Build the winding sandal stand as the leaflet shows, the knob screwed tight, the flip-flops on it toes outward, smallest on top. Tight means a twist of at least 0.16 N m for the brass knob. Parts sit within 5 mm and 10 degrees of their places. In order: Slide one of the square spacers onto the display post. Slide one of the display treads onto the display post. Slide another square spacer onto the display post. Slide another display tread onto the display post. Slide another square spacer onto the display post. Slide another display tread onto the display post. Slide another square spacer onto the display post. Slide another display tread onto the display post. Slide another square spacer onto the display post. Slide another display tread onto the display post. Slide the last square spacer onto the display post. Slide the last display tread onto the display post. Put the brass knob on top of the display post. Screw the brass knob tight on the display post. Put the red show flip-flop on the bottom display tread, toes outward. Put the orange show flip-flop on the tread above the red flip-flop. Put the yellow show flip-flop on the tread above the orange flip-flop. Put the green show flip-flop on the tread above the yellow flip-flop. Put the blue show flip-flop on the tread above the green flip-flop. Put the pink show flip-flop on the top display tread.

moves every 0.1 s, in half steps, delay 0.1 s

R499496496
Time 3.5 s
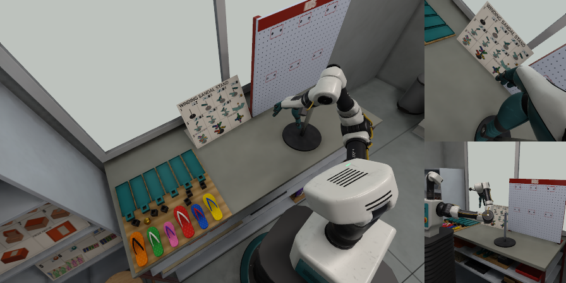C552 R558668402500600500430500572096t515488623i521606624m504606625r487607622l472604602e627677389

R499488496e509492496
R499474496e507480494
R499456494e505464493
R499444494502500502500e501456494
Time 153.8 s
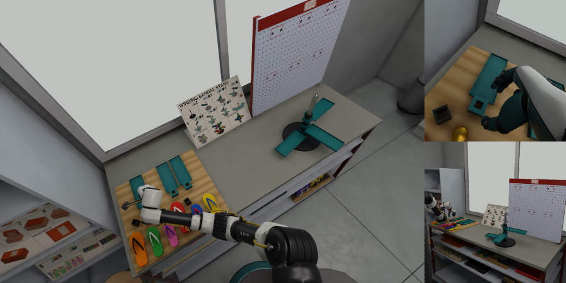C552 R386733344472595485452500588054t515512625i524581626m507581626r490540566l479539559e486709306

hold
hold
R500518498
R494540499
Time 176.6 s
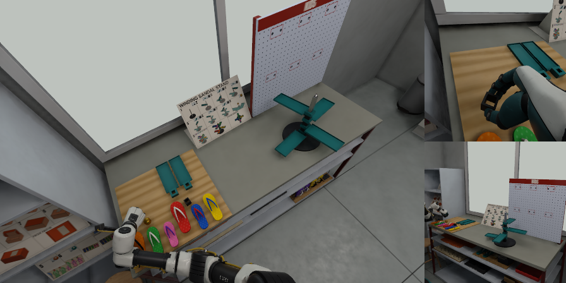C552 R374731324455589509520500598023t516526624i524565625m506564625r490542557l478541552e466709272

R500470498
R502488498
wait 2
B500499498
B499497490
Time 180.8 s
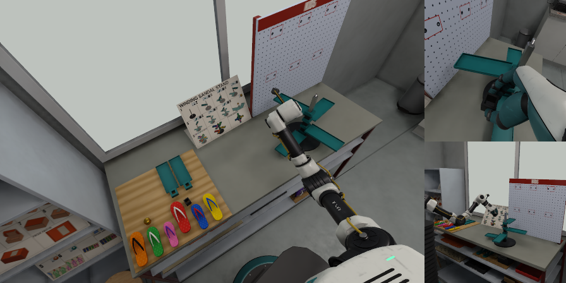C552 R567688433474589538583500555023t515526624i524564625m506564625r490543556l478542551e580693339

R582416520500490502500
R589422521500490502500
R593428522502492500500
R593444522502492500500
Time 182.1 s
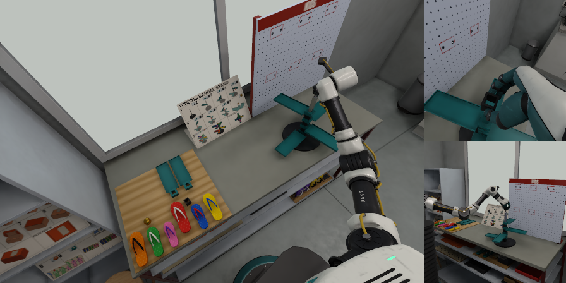C552 R604667444469589534575500566023t515526624i524564625m506564625r490543556l478542551e607671343

R499498496
hold
hold
hold
R500502492500502500500
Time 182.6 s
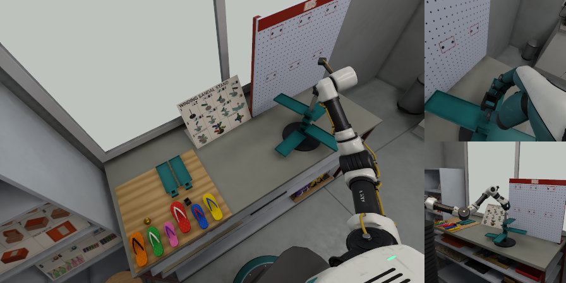C552 R604667444469589534575500566023t515526624i524564625m506564625r490543556l478542551e607671343

R500508492500504500500
R501510494500504500500
R501510496
R501512496
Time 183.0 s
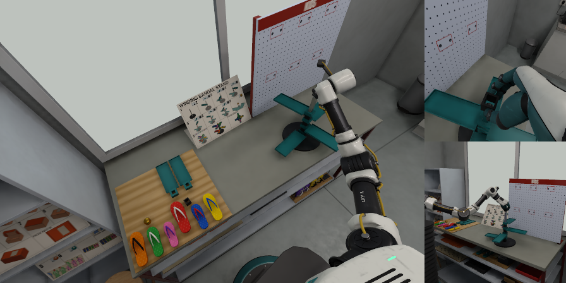C552 R604670443470589535576501565023t515526624i524564625m506564625r490543556l478542551e609672342

R501516496
R501530496
R499548496
R501568496
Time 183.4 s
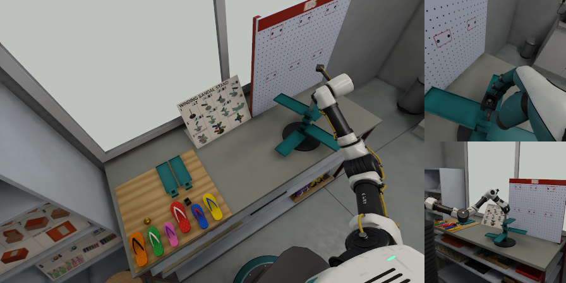C552 R604675443470589535576500565023t515526624i524564625m506564625r490543556l478542551e612674340

R503580495
R503570493
R503554493
R503536493
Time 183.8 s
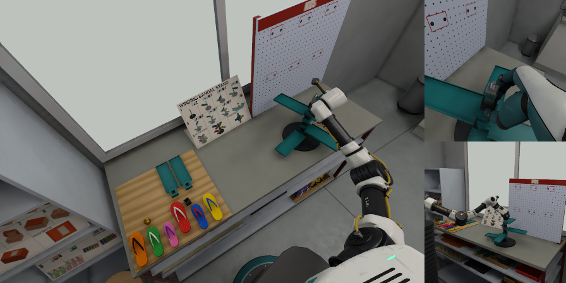C552 R604692443470589535576500565023t516526624i524564625m506564625r490543556l478542551e618678334

R503526495
R501512496
hold
hold
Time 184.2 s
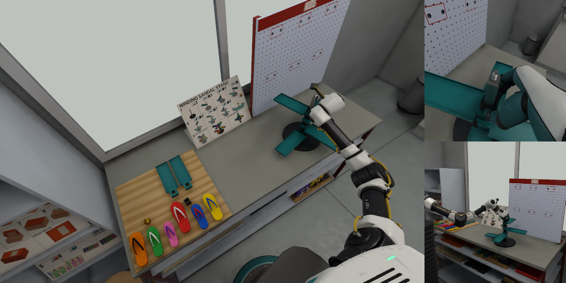C552 R605696443470588535576500565023t516527624i524565625m506564625r490543556l478542551e619679334

R503500495t500508498i499496499m500496499
Rt499500500i500499500m500499500
Rt500498500i500502500m500502500
Rt500496500i500504500m500504500
Rt499490500i500512500m500513500r500499502l500499501
Rt499484500i500515500m500516500r500500504l501497503
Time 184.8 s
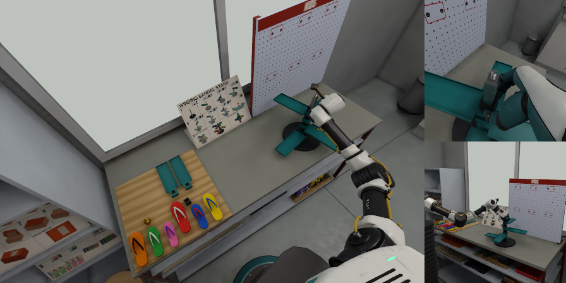C552 R605696443470589535576501565028t516523624i524567625m507566626r490543556l478542551e619679333

Rt499491500m500512500r500499503l500499504
Rr500498506l500499503
Rt500501500m500501500l501499505
Rr500501503
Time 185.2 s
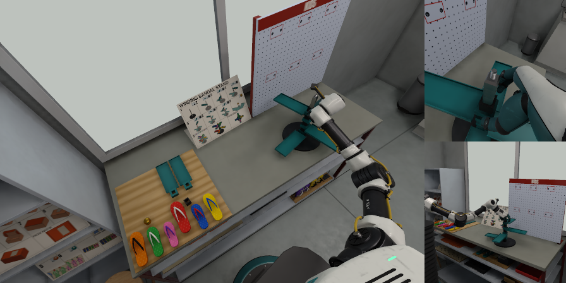C552 R605696443470589535576501565055t515511624i524581626m507582626r490541562l478540555e619680333

R502484491497500497500r500500502l501500504
R507464484492500494500r500500502
R513458466487502489500l500500501
R518470443480506484500
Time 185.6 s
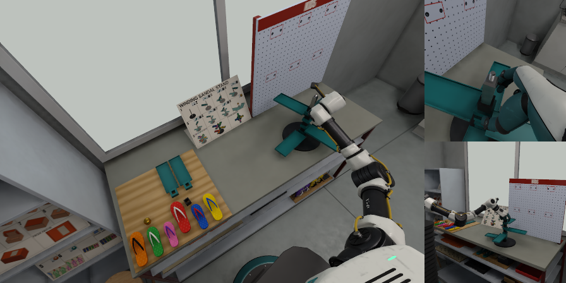C552 R606692441472591532576501565054t515512624i524581626m507582626r490541565l479539559e620677334

R506502427480510486500
R478538427488514494500
R453566428496518501500
R437578428501522504500
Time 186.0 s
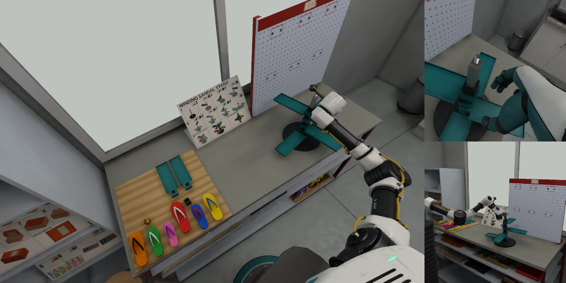C552 R606694429482595524581501559054t515512624i524582626m507582626r490541565l478539560e627673330

R428576436503522503500
R423572448503520503500
R414568456503520503500
R404566458504520501500
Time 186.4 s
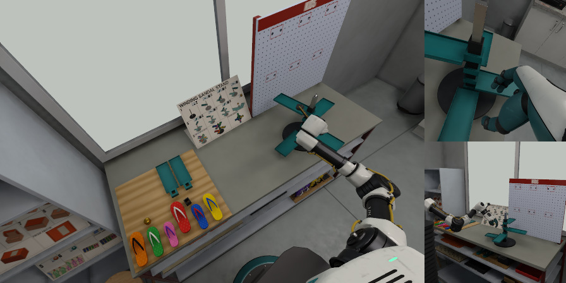C552 R592711416483594528589502546054t515512624i524582626m507582626r490541565l478539560e620690325

R397566460504520501500
R390560465504518501500
R387552472506518501500
R384546477506518501500
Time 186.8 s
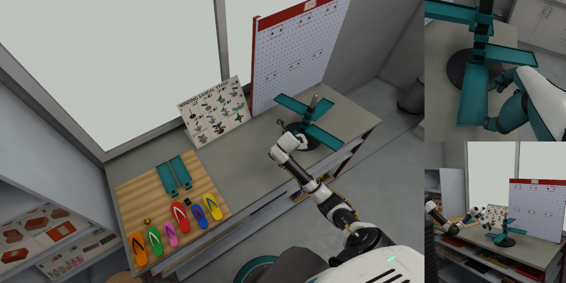C552 R571725408487593533594502533054t515512624i524582626m507582626r490541565l478539560e589712318

R385540483506516501500
R391534490508514500500
R404528493508512500500
R425520496506510501500
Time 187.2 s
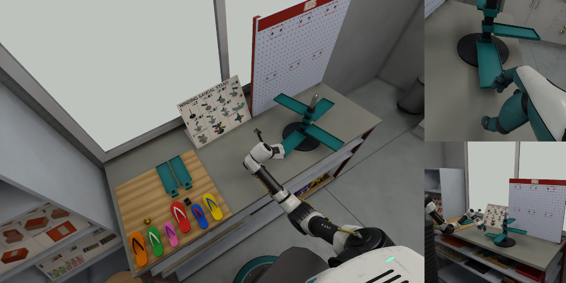C552 R547734405491592539598501521054t515512624i524582626m507582626r490541565l478539560e561715312

R451512499
R477504499
hold
hold
